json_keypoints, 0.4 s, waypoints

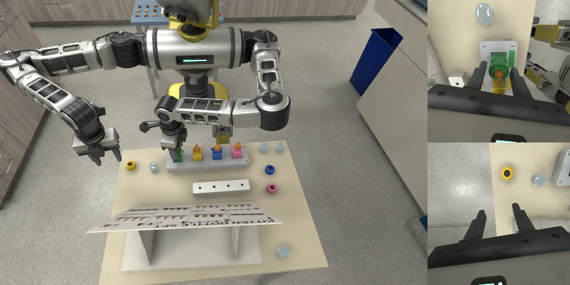R 338 -287 987, 0 0 -100, -20 98 0, 52. L 273 -82 931, 0 0 -100, -97 22 0, 46. Base. Camera 747 8 1614, -59 6 -81, 7 100 2
{"right": {"points": [338.2, -286.4, 1106.7, 344.9, -322.2, 986.8, 330.5, -251.3, 986.6]}, "left": {"points": [273.7, -82.0, 1050.8, 241.2, -74.5, 930.8, 305.7, -89.2, 930.7]}, "base": [0.0, 0.0, 0.000]}

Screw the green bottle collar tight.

{"right": {"points": [338.2, -286.4, 1106.7, 344.9, -322.2, 986.8, 330.5, -251.3, 986.7]}, "left": {"points": [273.9, -81.6, 1050.8, 247.2, -101.5, 930.8, 300.1, -61.8, 930.7]}}
